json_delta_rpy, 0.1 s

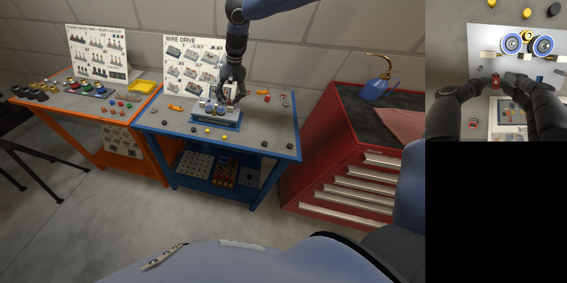R 753 -135 87, 1 2 -100, 33 94 2, 30, tips 0 -27 176, 15 25 178, -15 25 178. Base. Camera 133 -10 535, 63 -4 -77, -7 -100 0

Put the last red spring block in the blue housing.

{"arm": {"position": {"x": 0.0, "y": 0.0, "z": 3.0}}}
